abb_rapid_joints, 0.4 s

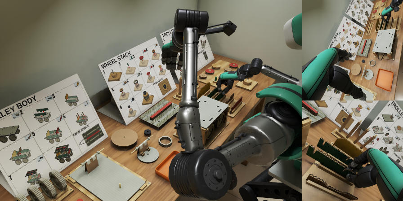R joints 25 42 -22 111 34 -64 18, 548 -210 51, 14 4 -99, 96 25 14, 1, tips 15 36 125, 24 52 126, 6 53 126, -10 40 66, -22 39 60. L joints 107 95 -48 124 117 -95 9, 321 310 414, 0 0 -100, -87 50 0, 96, tips 15 12 123, 21 -106 124, 4 -106 125, -13 -107 122, -28 -104 102. Torso joints 233. Base. Camera -204 829 812, 66 -51 -55, -61 -79 1
T_ROB_R: MoveAbsJ [24.9,41.6,-21.9,111.1,33.7,-63.7,18.0], vmax, fine, tool0;
T_ROB_R: g_MoveTo 1.4;
T_ROB_R: Set_thumb [15.3,36.3,124.6];
T_ROB_R: Set_index [24.3,52.3,125.8];
T_ROB_R: Set_middle [6.2,53.1,125.5];
T_ROB_R: Set_ring [-9.9,40.3,66.1];
T_ROB_R: Set_little [-21.6,39.2,59.7];
T_ROB_L: MoveAbsJ [106.9,94.7,-47.8,123.5,116.9,-94.6,8.7], vmax, fine, tool0;
T_ROB_L: g_MoveTo 96.0;
T_ROB_L: Set_thumb [15.1,12.0,123.1];
T_ROB_L: Set_index [21.1,-105.7,124.2];
T_ROB_L: Set_middle [4.0,-106.2,125.3];
T_ROB_L: Set_ring [-12.5,-106.9,121.6];
T_ROB_L: Set_little [-28.1,-104.4,102.2];
Set_torso [233.3];
Set_base [0.0,0.0,0.0];

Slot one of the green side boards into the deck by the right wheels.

T_ROB_R: MoveAbsJ [32.2,42.6,-19.8,115.3,38.7,-73.9,19.0], vmax, fine, tool0;
T_ROB_R: g_MoveTo 0.0;
T_ROB_R: Set_thumb [16.2,44.6,122.3];
T_ROB_R: Set_index [23.3,47.2,124.8];
T_ROB_R: Set_middle [6.2,51.0,124.0];
T_ROB_R: Set_ring [-9.9,40.3,60.7];
T_ROB_R: Set_little [-20.3,39.2,55.8];
Set_base [0.2,0.1,0.0];
